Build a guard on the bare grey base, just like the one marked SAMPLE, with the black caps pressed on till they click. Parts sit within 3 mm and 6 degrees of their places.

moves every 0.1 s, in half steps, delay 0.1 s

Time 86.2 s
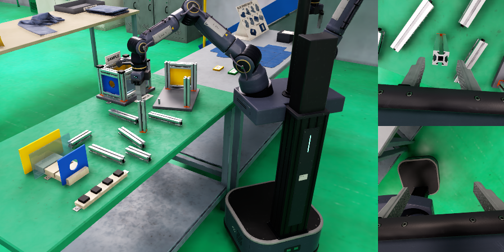C529 R668639771500600500595500530110e698569700 L449680636500600500518500598054e504598687

hold
hold
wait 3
L504498502
hold
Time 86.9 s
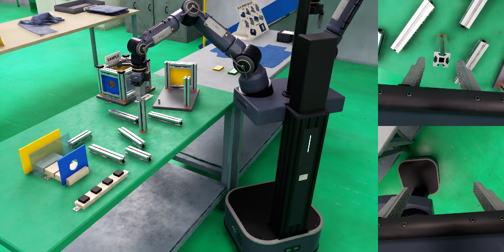C529 R668639771500600500595500530110e698569700 L449681636500600500518500598054e504598687

hold
hold
L500514498500502500500
L500530498500504500500
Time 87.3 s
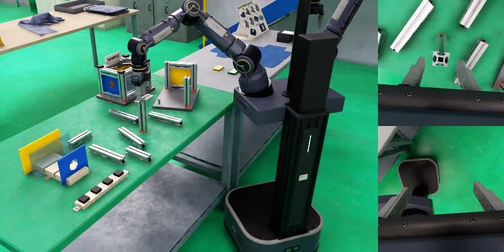C529 R668639771500600500595500530110e698569700 L449681636500600500518500598054e504598687

L500542498500504500500
L500546498
L500538498
L502528500
